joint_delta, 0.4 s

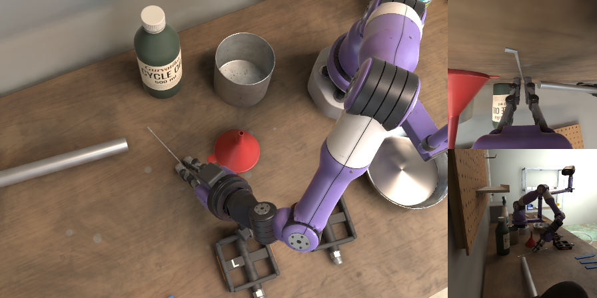R joints -39 53 96 61 35 -104, 337 24 15, 23 -73 -64, 95 30 0, 6. Camera 413 236 739, -19 -28 -94, -90 43 5

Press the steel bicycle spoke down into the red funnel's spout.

R502494501498504499494
